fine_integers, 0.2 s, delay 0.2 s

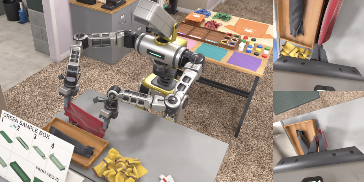R 532 -295 938, 25 -7 -97, -96 -12 -24, 6. L 512 -31 911, 25 -8 -97, -96 -13 -24, 4. Base. Camera 1328 688 1952, -67 -44 -59, -58 81 5
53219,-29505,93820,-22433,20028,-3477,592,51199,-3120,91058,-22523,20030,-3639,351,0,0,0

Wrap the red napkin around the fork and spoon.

51592,-29775,91829,-22018,19601,-3778,314,49761,-3274,89341,-22078,19630,-3932,252,-14,1,0
